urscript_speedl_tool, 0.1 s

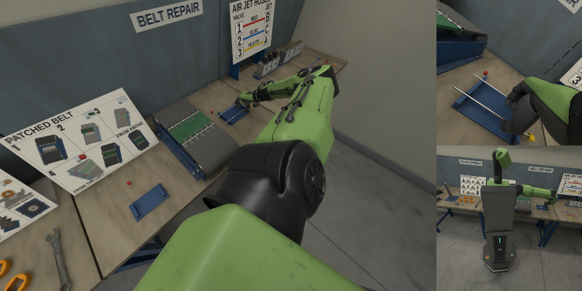R 139 599 668, -9 99 10, -67 -14 73, 30, tips 15 24 124, 23 70 125, 6 69 126, -10 40 66. Base. Head -56 56. Camera 654, 0 83 56, 100 0 0

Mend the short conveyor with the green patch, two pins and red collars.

speedl(in_tool([0.008, -0.009, -0.007, 0.00, 0.00, 0.00]), a=5)
rq_move(174)
set_thumb([0.000, 0.000, 0.000])
set_index([0.000, 0.000, 0.000])
set_middle([0.000, 0.000, 0.000])
set_ring([0.000, 0.000, 0.000])
set_base([0.000, 0.000, 0.00])
set_head([0.00, 0.00])
